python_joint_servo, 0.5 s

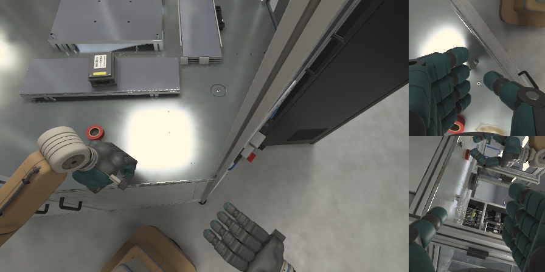R joints 16 12 65 98 -89 -114, 474 -57 134, 1 100 -8, -24 8 97, 95, tips 0 -62 181, 43 58 184, 14 58 184, -14 58 184, -43 58 184. L joints -2 15 119 16 -112 13, 365 308 76, 7 1 -100, -99 -11 -8, 21, tips 0 24 180, 43 -22 183, 14 -22 183, -14 -22 183, -43 -22 183. Torso joints 725. Camera 399 15 745, 36 21 -91, 64 -77 8
right.servo_j([0.272, 0.213, 1.132, 1.706, -1.559, -1.990])
right.gripper.move(0.095)
right.move_thumb(0.000, -0.062, 0.181)
right.move_index(0.043, 0.058, 0.184)
right.move_middle(0.014, 0.058, 0.184)
right.move_ring(-0.014, 0.058, 0.184)
right.move_little(-0.043, 0.058, 0.184)
left.servo_j([-0.041, 0.270, 2.085, 0.278, -1.949, 0.235])
left.gripper.move(0.021)
left.move_thumb(0.000, 0.024, 0.180)
left.move_index(0.043, -0.022, 0.183)
left.move_middle(0.014, -0.022, 0.183)
left.move_ring(-0.014, -0.022, 0.183)
left.move_little(-0.043, -0.022, 0.183)
torso.move(0.725)

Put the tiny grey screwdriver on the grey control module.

right.servo_j([0.270, 0.213, 1.135, 1.707, -1.559, -1.989])
right.move_index(0.043, 0.059, 0.184)
right.move_middle(0.014, 0.059, 0.184)
right.move_ring(-0.014, 0.059, 0.184)
right.move_little(-0.043, 0.059, 0.184)
left.servo_j([0.015, 0.252, 1.937, 0.260, -1.944, -0.279])
left.gripper.move(0.022)
left.move_thumb(0.000, 0.026, 0.180)
left.move_index(0.043, -0.023, 0.183)
left.move_middle(0.014, -0.023, 0.183)
left.move_ring(-0.014, -0.023, 0.183)
left.move_little(-0.043, -0.023, 0.183)
